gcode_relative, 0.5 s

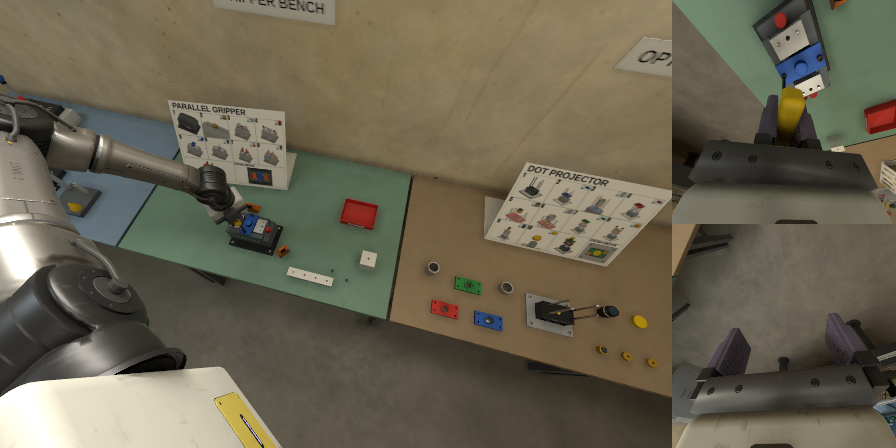R 368 -455 409, 0 0 -100, 0 -100 0, 94. L 255 525 209, 0 1 -100, 99 -16 0, 17. Base. Head 45 64. Camera 204 44 941, 31 31 -90, 71 -71 0

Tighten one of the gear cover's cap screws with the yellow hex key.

T2 G91 G1 X0.3 Y0.0 Z-1.2 A0.0 B0.2 C-64.3 S8.4
